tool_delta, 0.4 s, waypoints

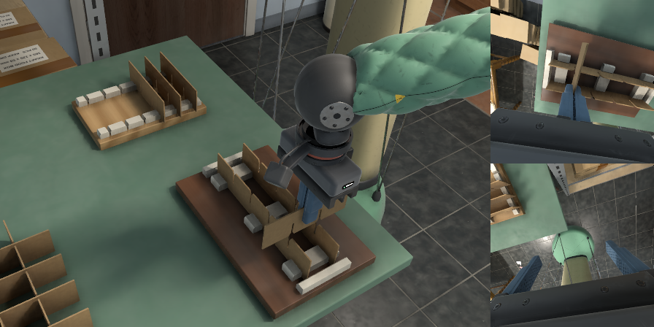R -120 457 1148, 0 100 0, -50 0 87, 110. L 122 587 512, 0 100 0, -55 0 84, 1. Camera 696, 4 70 72, 100 -6 0

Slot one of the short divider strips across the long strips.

R500500500500500500500 L500501508500500500499
